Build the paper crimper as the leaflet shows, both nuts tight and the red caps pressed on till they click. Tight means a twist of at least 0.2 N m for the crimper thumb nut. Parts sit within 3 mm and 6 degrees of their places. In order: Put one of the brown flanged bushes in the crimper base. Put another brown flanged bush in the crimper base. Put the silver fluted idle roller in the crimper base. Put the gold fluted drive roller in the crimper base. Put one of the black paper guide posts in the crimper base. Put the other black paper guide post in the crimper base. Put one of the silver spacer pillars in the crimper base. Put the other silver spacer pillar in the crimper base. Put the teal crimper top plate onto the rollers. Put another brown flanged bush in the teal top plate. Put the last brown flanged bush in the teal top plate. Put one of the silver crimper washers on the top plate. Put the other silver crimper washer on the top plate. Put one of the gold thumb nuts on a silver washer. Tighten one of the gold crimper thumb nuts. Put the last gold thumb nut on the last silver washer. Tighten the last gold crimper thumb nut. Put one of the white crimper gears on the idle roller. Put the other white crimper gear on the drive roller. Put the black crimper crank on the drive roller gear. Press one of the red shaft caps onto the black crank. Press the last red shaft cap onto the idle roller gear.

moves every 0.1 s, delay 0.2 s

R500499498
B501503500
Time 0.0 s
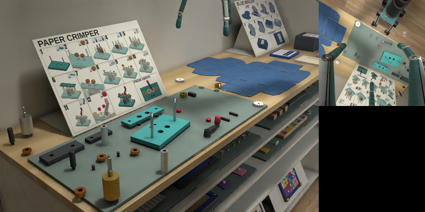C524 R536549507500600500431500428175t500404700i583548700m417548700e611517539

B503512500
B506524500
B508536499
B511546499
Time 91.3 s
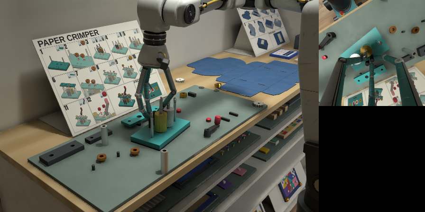C524 R493604474495600500402495517018t500485699i513507699m486507699e569527529

R500490498
R500479498t500499500
R497462497
R492450495500499500500t500501500
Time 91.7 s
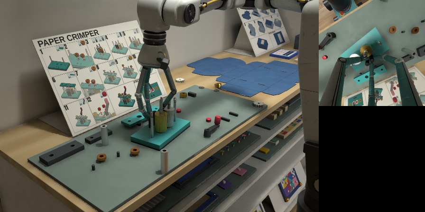C524 R493603474495600500402495517018t500484700i513507699m487506699e569526529

R477454488500493499500t500500499i501501500m499501500
R461467480501486498500t500499500i502501500m498502500
R448490472501480497500t500499500e451495463
R441509468501478497500i501501500e447505457
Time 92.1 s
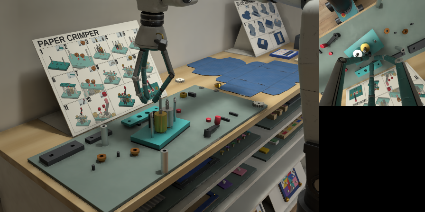C524 R489589472495600499401495514018t500484699i513507699m487507699e563519525

R441521467501478497500
R444525469501480498500
R457522475501484499500
R471517482501489500500
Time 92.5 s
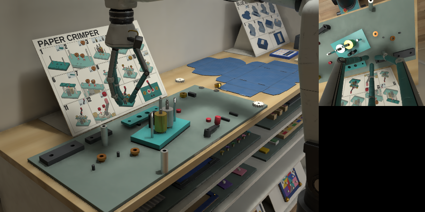C524 R470591463499600499401499489021t500483699i515508699m485508699e546521510

R486510490
Rm500500501
hold
hold
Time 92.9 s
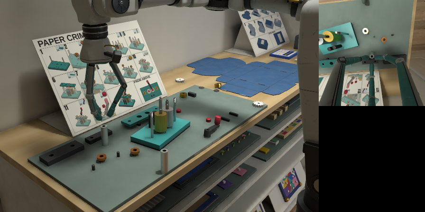C524 R460597457501600500403501477021t500483699i515508699m485508699e540525503

hold
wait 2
R501499500
hold
hold
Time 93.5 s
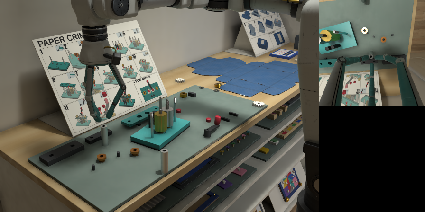C524 R460597457500600500403500477021t500483699i515508699m485508700e540525503

hold
hold
R502505498t500494500i505503500m495503500
R503511498t500493500i507504500m494504500
R503517498
